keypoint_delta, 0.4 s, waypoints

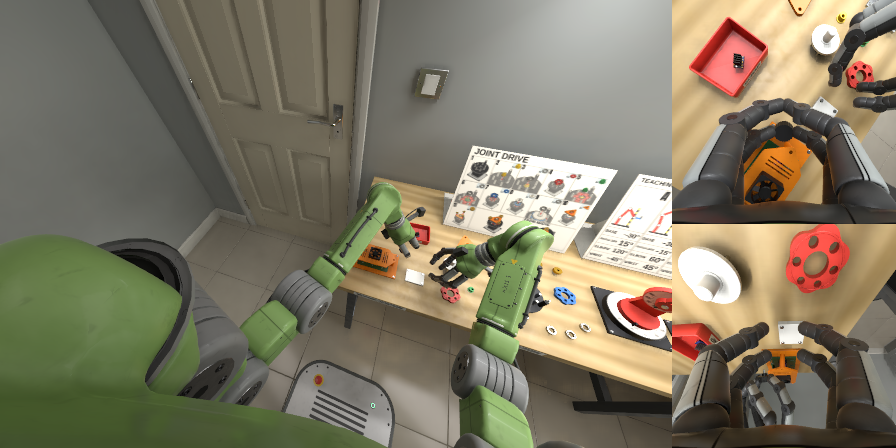R 320 647 321, -43 89 15, -33 0 -95, 31, tips 19 -24 147, 18 24 146, -18 23 146, -18 -23 147. L 236 628 402, 47 88 2, 29 -13 -95, 0, tips 18 4 145, 18 -5 145, -18 -17 145, -18 17 145. Base. Camera 708, 0 79 62, 100 0 0

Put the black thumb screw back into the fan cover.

R500500500498500495501500504i500500500m500500500r500500500 L505494489475512510460514513t500474482i500538471m500541474r500459474 B500500500
